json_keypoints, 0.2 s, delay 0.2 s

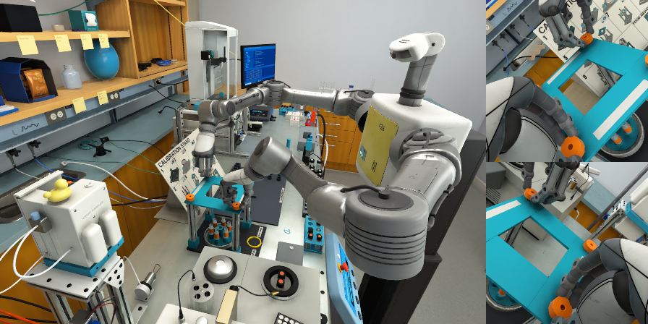R 700 -24 238, 0 -2 -100, 11 99 -2, 19, tips 16 34 133, 26 70 135, 6 68 134, -11 44 65. L 573 166 238, -1 1 -100, -90 44 1, 19, tips 16 -33 133, 25 -68 135, 7 -68 134, -11 -43 68. Base. Camera 528 829 731, 4 -89 -46, -100 -6 3
{"right": {"points": [699.3, -21.7, 358.1, 697.4, -42.9, 238.5, 701.7, -4.4, 237.9], "thumb": [15.9, 34.1, 133.2], "index": [25.9, 70.2, 134.8], "middle": [6.5, 67.9, 134.1], "ring": [-10.8, 43.5, 64.9]}, "left": {"points": [573.8, 164.7, 358.0, 555.6, 174.8, 238.3, 590.7, 157.8, 237.8], "thumb": [15.8, -33.2, 133.3], "index": [25.2, -68.3, 134.8], "middle": [6.9, -68.5, 134.5], "ring": [-10.6, -43.5, 68.0]}, "base": [0.0, 0.0, 0.000]}

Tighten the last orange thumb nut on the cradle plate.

{"right": {"points": [696.2, -21.7, 358.2, 688.1, -30.3, 238.2, 705.4, -13.7, 238.2], "thumb": [17.0, 57.3, 125.1], "index": [23.9, 58.3, 130.7], "middle": [6.4, 58.0, 130.0], "ring": [-10.8, 44.9, 60.9]}, "left": {"points": [576.9, 168.8, 358.2, 572.4, 180.6, 238.2, 581.3, 158.5, 238.1], "thumb": [16.7, -52.1, 127.4], "index": [23.6, -57.9, 131.8], "middle": [6.1, -56.7, 130.5], "ring": [-10.6, -44.7, 62.8]}}
